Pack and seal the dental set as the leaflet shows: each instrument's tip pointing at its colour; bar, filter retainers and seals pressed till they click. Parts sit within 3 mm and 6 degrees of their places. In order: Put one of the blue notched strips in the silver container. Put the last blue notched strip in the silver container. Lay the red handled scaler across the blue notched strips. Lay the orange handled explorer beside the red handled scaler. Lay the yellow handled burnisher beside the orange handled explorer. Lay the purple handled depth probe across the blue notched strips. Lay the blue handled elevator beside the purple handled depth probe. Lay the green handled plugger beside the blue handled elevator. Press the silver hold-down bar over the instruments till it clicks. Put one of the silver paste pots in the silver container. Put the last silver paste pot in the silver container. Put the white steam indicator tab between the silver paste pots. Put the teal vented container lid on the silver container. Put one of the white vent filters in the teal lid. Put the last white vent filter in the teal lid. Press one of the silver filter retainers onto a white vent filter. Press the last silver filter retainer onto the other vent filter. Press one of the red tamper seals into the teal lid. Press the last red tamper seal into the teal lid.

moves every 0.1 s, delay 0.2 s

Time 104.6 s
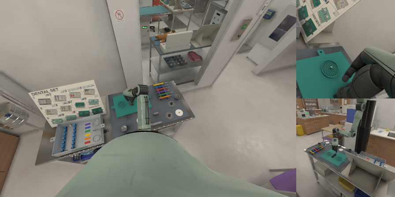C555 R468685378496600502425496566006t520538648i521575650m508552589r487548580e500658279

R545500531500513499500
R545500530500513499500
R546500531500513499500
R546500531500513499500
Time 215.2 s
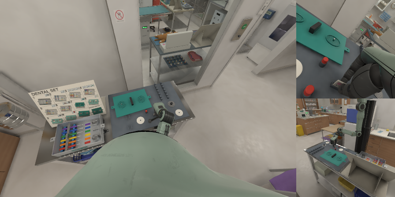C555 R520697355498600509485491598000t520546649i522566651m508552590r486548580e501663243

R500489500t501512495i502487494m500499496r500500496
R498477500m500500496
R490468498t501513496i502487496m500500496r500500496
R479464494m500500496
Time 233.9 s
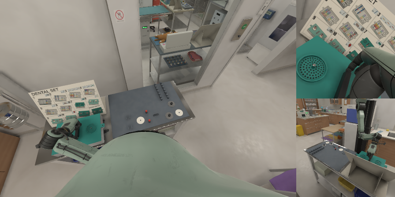C555 R379686314501600501472500596051t519509649i519605650m508554576r486552568e468657259

R500492500t500495500i500504500m500500501r500500501
R501488500t500492500i500507500m500499506r500498505
R501485500t500494500i500504500m500500507r500499506
R500484500t500498500i500501500m500500507r500499506
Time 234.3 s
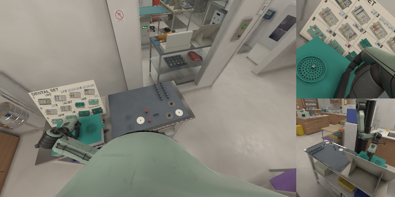C555 R379684314501600501472499596054t519507649i519607650m508554576r486552568e468656259

R500490500i500498500m500500507r500499506
R500496500m500499506r500498505
Rt501501500m500499505r500498504
hold
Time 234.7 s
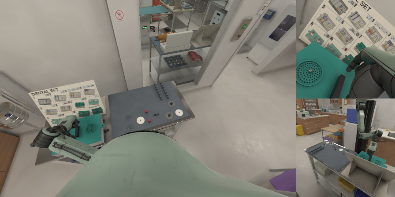C555 R379678314500600501472499596061t519502649i519610650m508553584r486550575e466656260

Rm500500501
Rt500498500i500503500r500500501
Rt500494500i500508500
Rt500488500i500511500
Rt500487499i500511499
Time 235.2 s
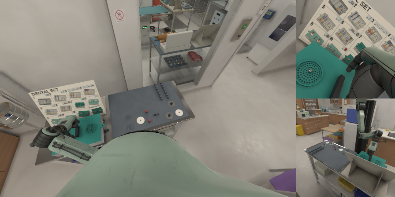C555 R379678314501600501472500596061t519502649i519611650m508552589r486548579e466656260

Ri500507498
Rt500496499
hold
hold
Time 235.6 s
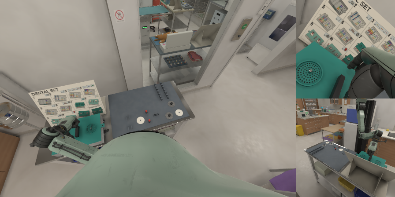C555 R379678314501600501472500596079t519488648i519622649m508552589r486548580e466656260

R510499502t500502501i501500500
R521498505t500505501i500497500
R534499508t500509501i500494500
R544500511499500501500t500511501i500493499
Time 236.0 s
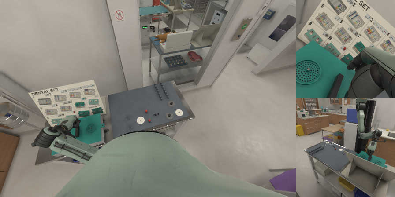C555 R382678315501600501472499596078t519488648i520618651m508552589r486548580e467656260

R549500512t500509500
R551500512500500501500t500507499
R551501512500500501500t500504499i500498499
R551501513t500507500i500494500
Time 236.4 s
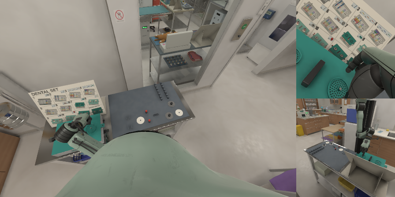C555 R401678320499600500472500596060t520501650i520608651m508552589r486548580e480660258

R552500513499500500500t500509500i499491496
R552500512499500501500t500510495i500489490
R551500513t500510489i500496494
R551501513500501500500t501507490i501496492
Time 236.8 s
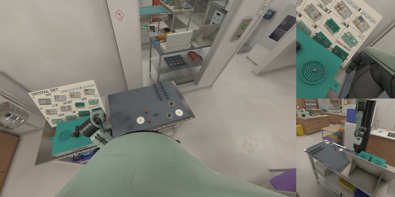C555 R421678325497600499471500596051t519507649i520602650m508552589r486548580e496663252

R549501512500501500500t500499499
R547500511500500501500t500500498
R545500511t498501497
R544501511500500500500
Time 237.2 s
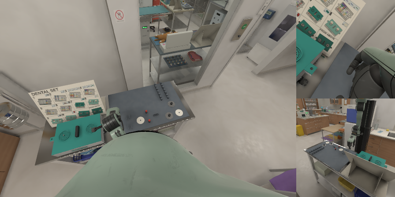C555 R446678331495600498472500596038t520516641i520594639m508552589r486548580e505663244

R543501510499500500500t501501498
R543500510
R543500511500501500500
R543500511500501501500
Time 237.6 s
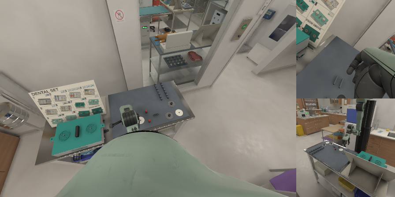C555 R464678335493600497471501596036t519518637i520594638m508552589r486548580e506663238

R542501510
R543501511499500500500
R546500512
R548500512499500500500
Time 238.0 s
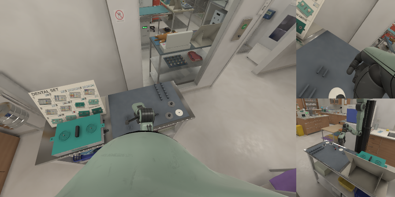C555 R485678340491600497472500596036t521518637i520594638m508552589r486548580e503663238

R549500512499500501500
R551500513
R551500513499500500500
R551500513499500500500
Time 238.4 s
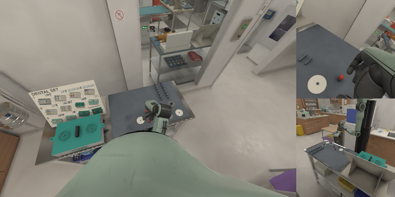C555 R507678345489599496471501596036t521518637i520594638m508552589r486548580e503663248

R552500513499500500500
R552500513
R551500512500500500500
R551500512499500501500
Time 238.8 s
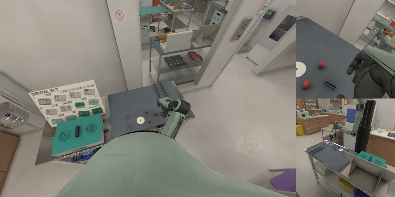C555 R530678351487599495471501596036t521518637i520594638m508552589r486548580e510662260

R551501512
R550505513
R548512512500500500500
R541522510
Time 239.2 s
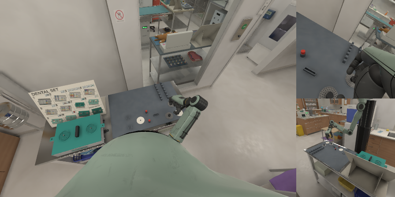C555 R553679357485599494470502595036t521518637i520594638m508552589r486548580e523658272

R530532507
R518536505500501499500
R507533502
R501524500
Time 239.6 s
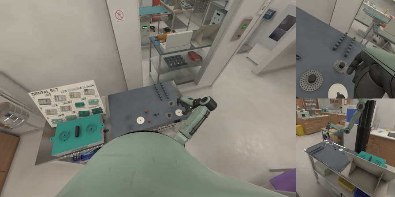C555 R569690360484598493470502595036t521518637i520594638m508552589r486548580e533654278

R498512500
hold
hold
hold
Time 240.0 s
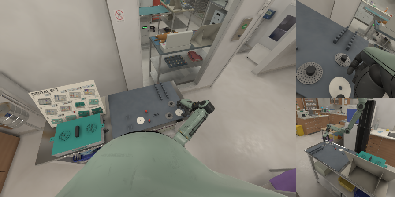C555 R570698361485599493471502596036t521518637i520594638m508552589r486548580e533654277

R499507499
R499514498
R499514498
R500510499
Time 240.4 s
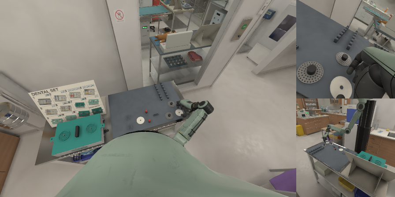C555 R570701361485599493471502596036t521518637i520594638m508552589r486548580e532654277

R500508500
R500506500
Rt499500500
hold
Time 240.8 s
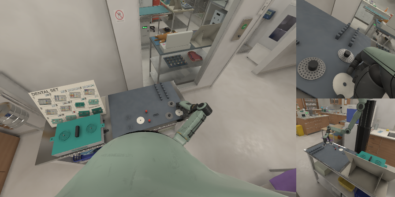C555 R570704360485599493471502596036t521518637i520594638m508552589r486548580e532655276

Rt499500500
Rt498500500
Rt499502497i500499497
R500505500t500505492i501496493
R500506500t501505493i501495493
R500504500t501505495i501496496
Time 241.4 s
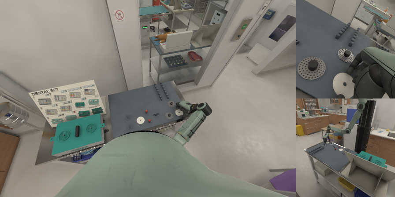C555 R570705361485599494471502596036t521518636i520594637m508552589r486548580e532655276

R499502500t499501503i500497502r500500499
Rt498502503i500495502m500500497r500500496
Rm500500496
Rt499503499i501495498r500500496
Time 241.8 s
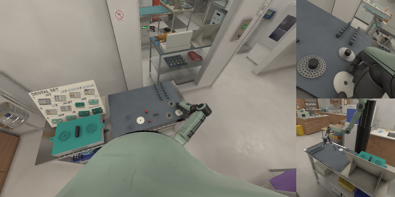C555 R570706360485599493471502596032t522521630i521594631m508552589r486548580e532655276

R500502499m500500496r500500497
R500501499m500500496r500500497
R500498500
R500495500m500501497r500501498
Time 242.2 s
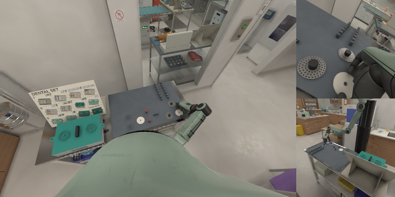C555 R570706360485599493471502596033t521520632i521592633m508552585r486548575e532655276

R500493500
R500490500
R500486500
R499479500
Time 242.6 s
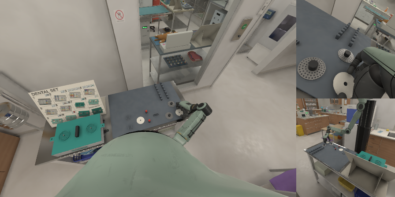C555 R570704360485599493471502596033t521520632i521592633m508553581r486549572e532655276

R496471499
R485466497
R472465494
R459475490
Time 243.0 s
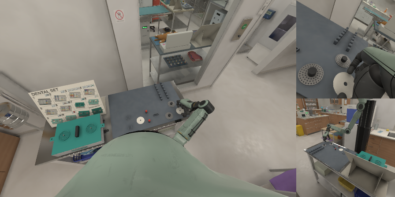C555 R569695360485599494471502596033t521520632i521592633m508553580r486549572e532655276

R451486489
R448495488
R448499488
R448501488
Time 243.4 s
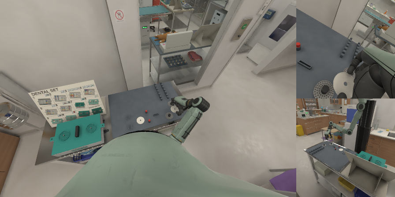C555 R553683356486599494471502596033t521520632i521592633m508553580r486549572e523658271

R448501488
R448500488
R448500488
R448501488
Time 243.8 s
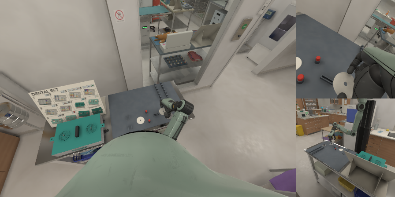C555 R530683351486599493471502596033t521520632i521592633m508553580r486549572e511662260

R449501488
R449500488
R449500488
R449500488
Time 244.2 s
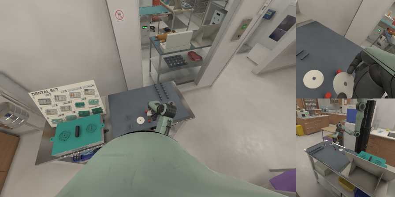C555 R507683346486599493471502596033t521520632i521592633m508553580r486549572e503663249

R449500488
R451500488
R453500489
R453500490
